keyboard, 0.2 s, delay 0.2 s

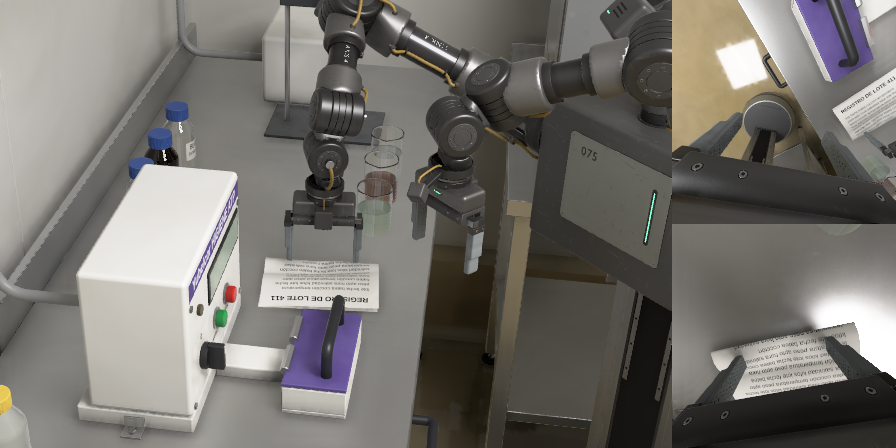R 4 1100 1740, 0 100 0, 100 0 -2, 110. L 191 917 1473, 0 100 0, -60 0 80, 110. Camera 1135, 1 51 86, 100 -3 0

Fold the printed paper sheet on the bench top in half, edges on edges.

R> f10
